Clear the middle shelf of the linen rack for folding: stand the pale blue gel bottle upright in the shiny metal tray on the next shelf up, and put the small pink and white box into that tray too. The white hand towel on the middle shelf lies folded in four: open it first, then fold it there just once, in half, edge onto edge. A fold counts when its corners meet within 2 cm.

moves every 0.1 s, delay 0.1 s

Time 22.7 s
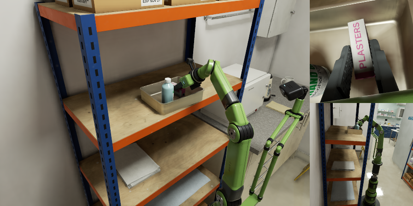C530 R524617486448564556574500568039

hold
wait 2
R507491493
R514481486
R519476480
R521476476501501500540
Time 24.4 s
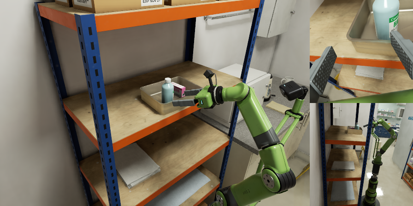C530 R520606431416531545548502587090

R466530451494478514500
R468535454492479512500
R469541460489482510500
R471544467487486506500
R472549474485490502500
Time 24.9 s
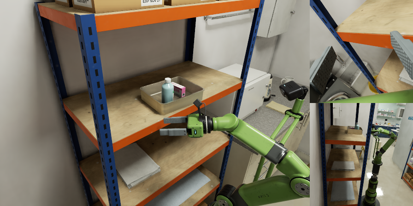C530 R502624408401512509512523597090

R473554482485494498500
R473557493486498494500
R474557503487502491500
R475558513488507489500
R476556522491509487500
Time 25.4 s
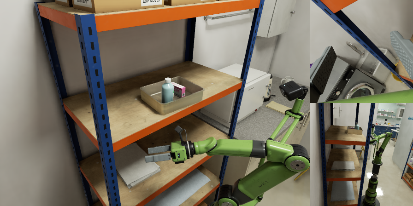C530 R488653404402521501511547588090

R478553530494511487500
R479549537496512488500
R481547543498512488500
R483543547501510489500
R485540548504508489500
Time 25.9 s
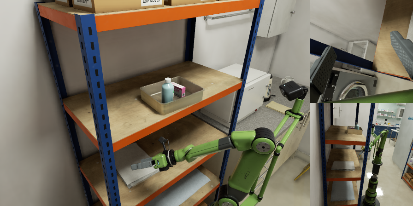C530 R477681422411543517539548578090

R486538551507506489500
R487537552510503488500
R488536552511500488500
R489535552512498489500
R489535552513497489500
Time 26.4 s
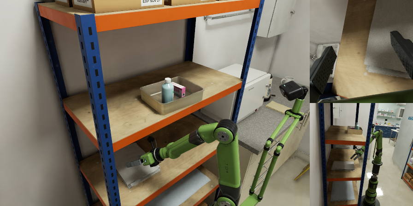C530 R470702449424558529551526582090

R490534551512496490500
R492532546511495492500
R494529536509496494500
R496524525506497496500
R498518514
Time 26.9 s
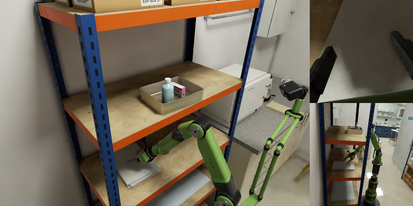C530 R466721472431563535547502588090

R500512506
R500506502501500500500
hold
hold
R500500500
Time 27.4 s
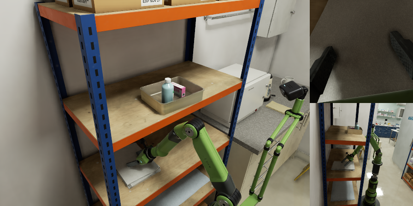C530 R465725474431563536546500589090

hold
R500502500
R500505500
R500506500
R500506500
R500499500
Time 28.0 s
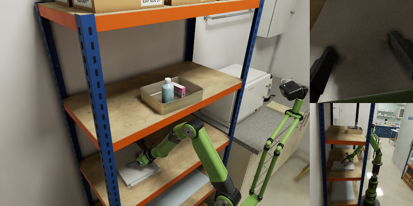C530 R465727475431563536546500589090

R500498500
hold
hold
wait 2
R502500501500498500500
R505500502500496500500
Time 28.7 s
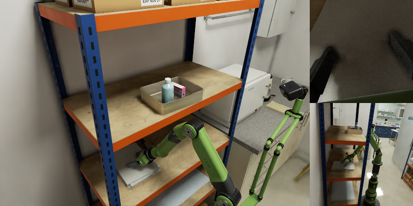C530 R465726474431563536546500589090

R507500503500495500500
R508500503500494500500
R510501504500493500500
R510501503500493500500
R511501503500493500500
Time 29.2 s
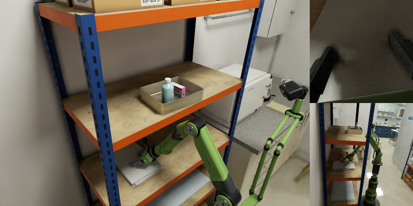C530 R470726476427563528536500593090

R511501503500492500500
R511501504500491500500
R512500504500491500500
R513500504500491500500
R514501504500491500500
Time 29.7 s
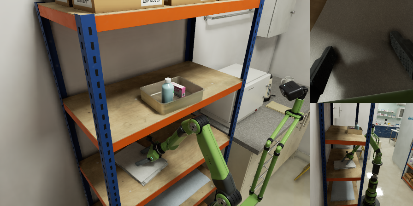C530 R476726478423562516521500598090

R514501504500490500500
R514500504500490500500
R515500504500490499500
R516500504500489499500
R517501504500488499500
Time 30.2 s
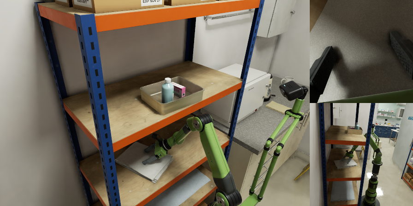C530 R484726480422563502502500600090

R517501505500488499500
R517500505500488499500
R519500505500487498500
R520501505501486498500
R521501505501485498500
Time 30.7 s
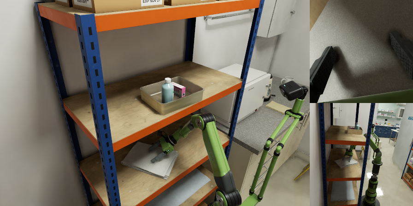C530 R494726483425564483478500598090

R521501505501485497500
R522501506501485496500
R523501506502484496500
R525501506502483496500
R526501506503483496500
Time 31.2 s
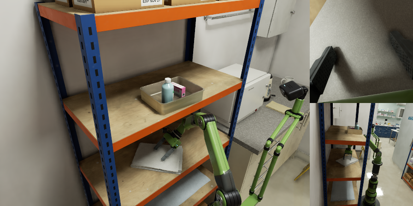C530 R506726486437569465451500587090

R527501506504482495500
R528502506504481495500
R528502506505481494500
R529502506506481494500
R531501507507480495500
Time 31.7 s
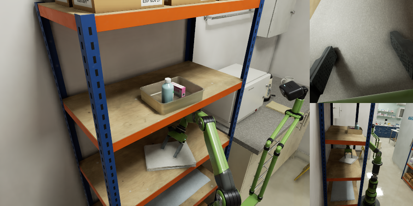C530 R519727489455576453427500568090

R531501507507480495500
R529501507507481495500
R524501506506483496500
R518501504505487497500
R510501502503493498500
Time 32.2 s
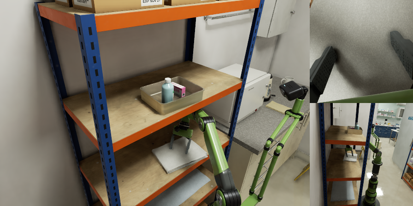C530 R535727492479585451408500539090

hold
R501500500
hold
hold
R500501500500498500500
R500502501500496500500
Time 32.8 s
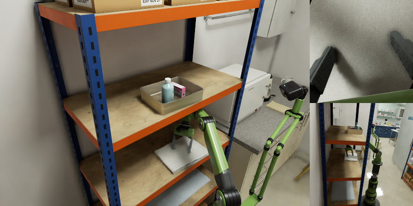C530 R537727493484586453406500533090

R499502501501495500500
R499501501501494500500
R499501501500495500500
R499501500500496500500
hold
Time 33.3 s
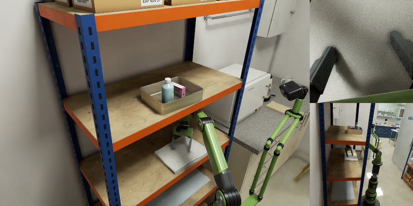C530 R537728493488587452403500525090

R500500500
hold
hold
R503494504499504501500
R507488508499510501490
R509490512498520502490
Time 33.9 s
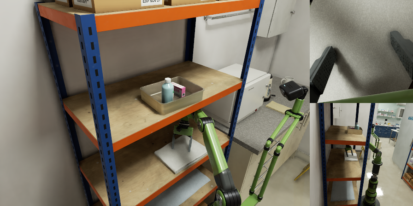C530 R538726494486586452404500528090

R508495515497531503490
R508500518497539503500
R509501520497544502470
R510501521497546501500
R512500521497547500500
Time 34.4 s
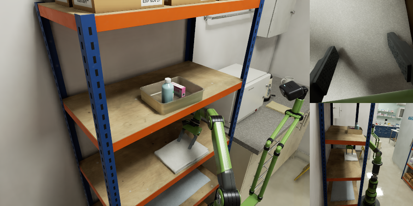C530 R543724504452583471448500586077

R513499519498547499500
R515498517498547499500
R517497515498547499500
R518497513498547500500
R520496510499546500500
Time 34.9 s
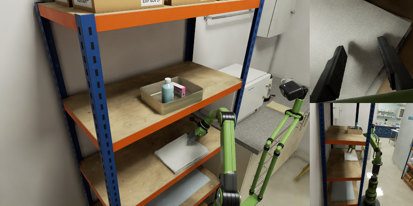C530 R552723513446583515533504594050

R521496508500544501500
R520496505500536501500
R517497501500528501500
R510499500500516500500
hold
